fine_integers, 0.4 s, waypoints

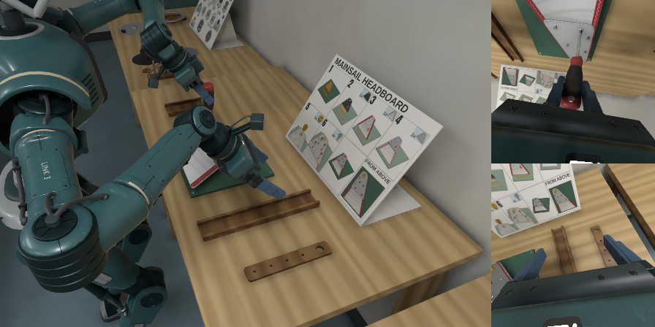R 444 -360 1029, 70 -10 -71, -15 -99 0, 110. L 424 -8 1043, 54 -9 -83, 17 99 0, 33. Base. Camera 168 -885 1541, 30 71 -63, 92 -39 0
44401,-35986,102900,28494,-2121,11731,11000,42359,-805,104300,2174,25498,-591,3251,0,0,0

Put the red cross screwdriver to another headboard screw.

44434,-35994,102914,28491,-2124,11719,11000,42317,-834,103906,5579,25119,-1595,49,-11,-13,0
